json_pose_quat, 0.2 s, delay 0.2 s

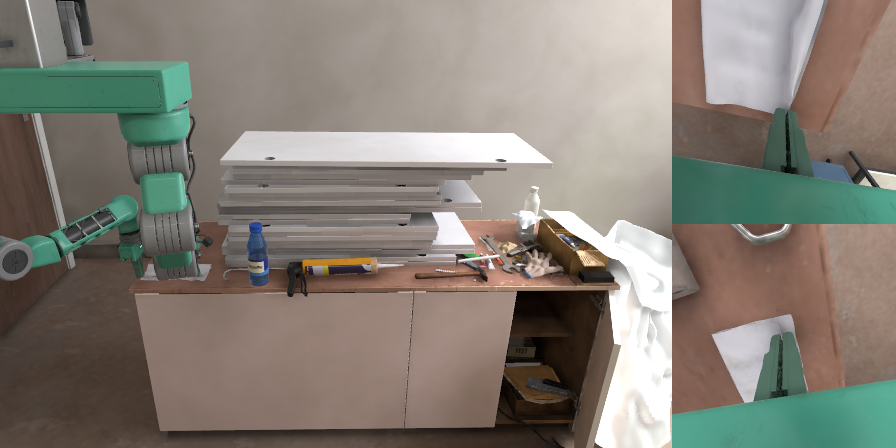R 397 -161 7, -1 -17 -99, -100 1 0, 2. L 395 24 6, 0 -7 -100, -100 1 0, 1. Base. Camera -1048 -608 817, 92 -1 -39, -1 -100 0
{"right": {"position": [0.397, -0.161, 0.007], "rotation": [0.062, 0.700, -0.709, 0.058], "gripper": 0.002}, "left": {"position": [0.395, 0.024, 0.006], "rotation": [0.025, 0.704, -0.710, 0.024], "gripper": 0.001}, "base": [0.000, 0.000, 0.000]}

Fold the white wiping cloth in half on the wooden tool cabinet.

{"right": {"position": [0.392, -0.161, 0.007], "gripper": 0.036}, "left": {"position": [0.394, 0.024, 0.006], "rotation": [0.025, 0.700, -0.713, 0.023], "gripper": 0.037}}
